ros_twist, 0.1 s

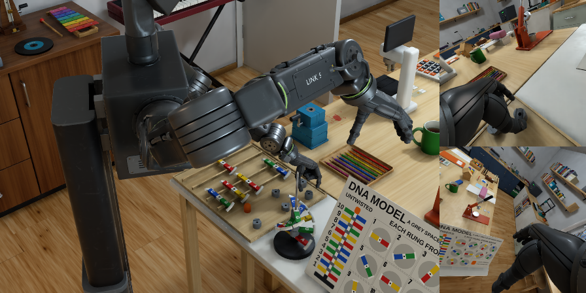R 461 -274 607, 0 0 -100, 100 0 0, 81, tips 13 -10 103, 18 89 104, 3 89 105, -11 90 102, -24 88 86. L 519 252 53, 3 -32 -95, -99 -11 0, 27, tips 13 -12 105, 13 -67 106, 6 -37 62, -8 -34 55, -18 -33 50. Base. Camera 28 -1148 1266, 12 80 -58, 98 -18 -4

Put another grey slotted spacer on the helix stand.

right_twist: {linear: {x: 0.000, y: 0.000, z: 0.000}, angular: {x: 0.00, y: 0.00, z: 0.00}}
right_gripper: {position: 0.081}
right_thumb: {thumb_x: 0.000, thumb_y: 0.000, thumb_z: 0.000}
right_index: {index_x: 0.000, index_y: 0.000, index_z: 0.000}
right_middle: {middle_x: 0.000, middle_y: 0.000, middle_z: 0.000}
right_ring: {ring_x: 0.000, ring_y: 0.000, ring_z: 0.000}
right_little: {little_x: 0.000, little_y: 0.000, little_z: 0.000}
left_twist: {linear: {x: 0.004, y: 0.001, z: -0.072}, angular: {x: 0.00, y: 0.00, z: -0.04}}
left_gripper: {position: 0.020}
left_thumb: {thumb_x: 0.000, thumb_y: -0.012, thumb_z: 0.000}
left_index: {index_x: 0.000, index_y: 0.018, index_z: 0.000}
left_middle: {middle_x: 0.000, middle_y: 0.000, middle_z: 0.000}
left_ring: {ring_x: 0.000, ring_y: 0.000, ring_z: 0.000}
left_little: {little_x: 0.000, little_y: 0.000, little_z: 0.000}
cmd_vel: {linear: {x: 0.000, y: 0.000}, angular: {z: 0.00}}
